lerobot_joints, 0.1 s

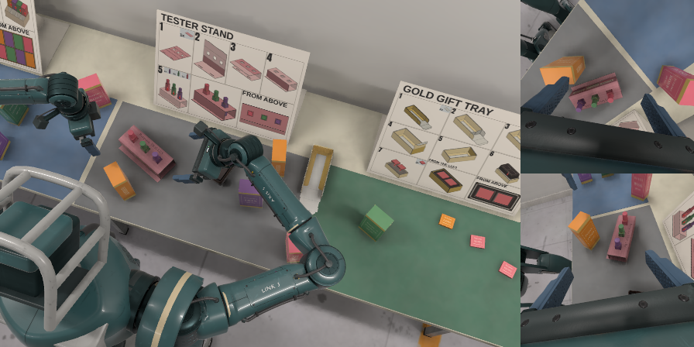R joints 74 50 -72 110 -66 60 -42, 417 -59 204, -7 75 -66, 100 8 -2, 110. L joints 115 50 -110 117 104 -83 10, 396 198 197, 0 0 -100, 81 59 0, 110. Torso joints 379. Base. Camera 10 -414 1445, 33 13 -94, 36 -93 0
{"right_j1.pos": 74.0, "right_j2.pos": 50.3, "right_j3.pos": -72.4, "right_j4.pos": 110.3, "right_j5.pos": -66.2, "right_j6.pos": 60.3, "right_j7.pos": -42.4, "right_grip.pos": 100, "left_j1.pos": 114.8, "left_j2.pos": 50.4, "left_j3.pos": -109.5, "left_j4.pos": 117.3, "left_j5.pos": 103.9, "left_j6.pos": -83.0, "left_j7.pos": 9.6, "left_grip.pos": 100, "t1.pos": 378.6, "forward.pos": 0.0, "left.pos": 0.0, "turn_left.pos": 0.0}

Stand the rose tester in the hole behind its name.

{"done": true}
